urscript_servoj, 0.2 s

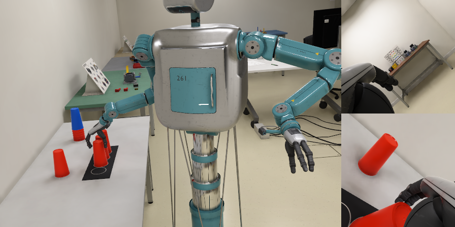R joints -38 -2 58 100 13 -45 31, -5 -595 113, -5 0 -100, 17 -99 -1, 72, tips 15 2 124, 22 89 125, 4 90 126. L joints -1 79 -42 125 -25 -66 112, 401 435 293, 45 21 -87, -78 -37 -50, 96, tips 15 12 123, 21 -106 124, 4 -106 125. Torso joints 453. Base. Camera 1471 456 826, -88 -37 -30, -36 93 -7
servoj([-0.6666, -0.0266, 1.0110, 1.7495, 0.2252, -0.7854, 0.5363]) # right
rq_move(64) # right
set_thumb([0.015, 0.002, 0.124]) # right
set_index([0.022, 0.089, 0.125]) # right
set_middle([0.004, 0.090, 0.126]) # right
servoj([-0.0225, 1.3780, -0.7351, 2.1764, -0.4356, -1.1485, 1.9475]) # left
rq_move(0) # left
set_thumb([0.015, 0.012, 0.123]) # left
set_index([0.021, -0.106, 0.124]) # left
set_middle([0.004, -0.106, 0.125]) # left
set_torso([0.453])
set_base([0.000, 0.000, 0.0000])

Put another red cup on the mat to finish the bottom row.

servoj([-0.6696, -0.0270, 1.0123, 1.7572, 0.2274, -0.7912, 0.5368]) # right
set_thumb([0.015, 0.003, 0.124]) # right
set_index([0.021, 0.090, 0.125]) # right
set_middle([0.004, 0.091, 0.126]) # right
set_base([0.000, 0.000, 0.0001])
